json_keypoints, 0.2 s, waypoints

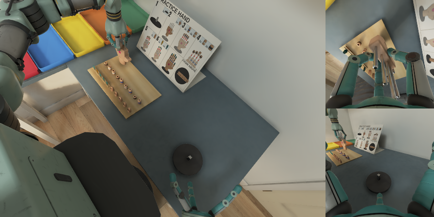R 357 -145 164, 76 64 0, 56 -66 -50, 142, tips 0 -109 127, 96 55 129, -96 55 129. L 496 527 125, 0 0 -100, 100 -1 0, 18, tips 0 27 147, 7 -9 142, -8 -9 142. Base. Camera 199 -54 690, 38 29 -88, 75 -65 11
{"right": {"points": [265.1, -222.0, 164.3, 311.7, -90.9, 204.6, 402.1, -198.4, 123.6], "thumb": [0.0, -109.1, 127.4], "index": [95.6, 55.2, 128.6], "middle": [-95.6, 55.2, 128.6]}, "left": {"points": [495.9, 526.8, 244.8, 515.7, 526.5, 124.9, 477.2, 526.9, 124.7], "thumb": [0.0, 27.5, 146.9], "index": [7.1, -9.3, 142.3], "middle": [-8.4, -9.4, 142.1]}, "base": [0.0, 0.0, 0.000]}

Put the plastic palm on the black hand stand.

{"right": {"points": [264.6, -222.2, 164.2, 311.1, -91.2, 204.5, 401.5, -198.6, 123.6], "thumb": [0.0, -109.2, 127.3], "index": [95.3, 55.0, 128.9], "middle": [-95.3, 55.0, 128.9]}, "left": {"points": [496.8, 525.7, 277.1, 508.9, 526.2, 157.1, 484.9, 526.4, 157.1], "thumb": [0.0, 1.2, 134.7], "index": [6.8, 9.3, 136.3], "middle": [-7.3, 7.3, 137.0]}, "base": [-0.4, -0.2, 0.000]}
